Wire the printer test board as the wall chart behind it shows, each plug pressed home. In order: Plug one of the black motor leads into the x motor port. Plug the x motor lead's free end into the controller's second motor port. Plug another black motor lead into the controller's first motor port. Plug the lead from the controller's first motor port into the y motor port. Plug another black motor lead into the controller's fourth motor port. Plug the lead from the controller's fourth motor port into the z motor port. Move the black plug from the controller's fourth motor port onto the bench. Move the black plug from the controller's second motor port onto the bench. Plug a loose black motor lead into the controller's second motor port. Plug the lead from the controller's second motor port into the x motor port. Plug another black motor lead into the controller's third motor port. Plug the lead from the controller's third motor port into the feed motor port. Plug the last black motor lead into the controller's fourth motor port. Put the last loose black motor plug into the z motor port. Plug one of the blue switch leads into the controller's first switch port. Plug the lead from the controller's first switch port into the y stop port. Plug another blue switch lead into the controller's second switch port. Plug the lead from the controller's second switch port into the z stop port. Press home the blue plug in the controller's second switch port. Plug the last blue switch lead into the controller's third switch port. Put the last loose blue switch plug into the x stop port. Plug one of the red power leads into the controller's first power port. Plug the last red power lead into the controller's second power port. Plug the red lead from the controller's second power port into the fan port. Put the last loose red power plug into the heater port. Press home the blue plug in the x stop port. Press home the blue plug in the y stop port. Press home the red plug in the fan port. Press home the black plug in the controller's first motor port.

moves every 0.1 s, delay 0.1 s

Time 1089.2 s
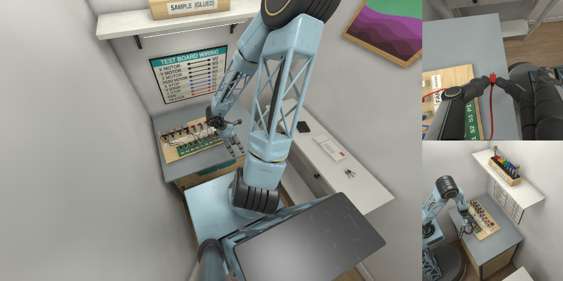C557 R539687379545589510519501402009t500482675i530601674m500515677r470604673e547520355

R516486526498488510500m500491496
R513488527498488510500t500507497m500489495
R510490527497488510500t500509497m500486494
R507492527497487508500t500510496m500484493
R505494525497487507500t500512495m500481491
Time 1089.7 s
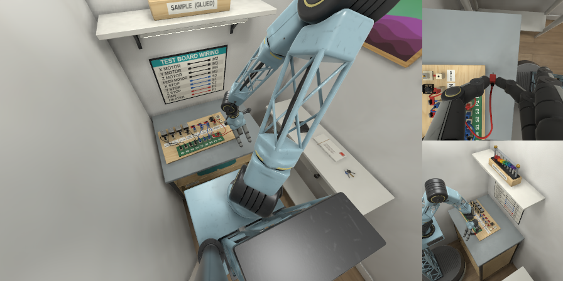C557 R545681393526596512539501408009t500483675i530601674m500515677r470604673e560513340

R503497522497486506500t500513494m500479490
R502498521497485505500t500514494m500478489
R501498522498485504500t500515494m500477489
R501498521498485504500
R499498521497485504500
